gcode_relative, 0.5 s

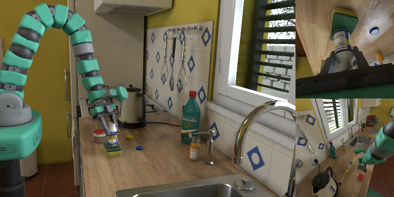R 450 -95 102, 30 -49 -82, 84 54 -1, 44. Camera 291 -1172 496, 28 94 -22, 96 -28 3

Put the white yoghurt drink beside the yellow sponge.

G91 G1 X-1.4 Y-1.3 Z-5.6 A-0.1 B0.4 C-0.4 S34.7
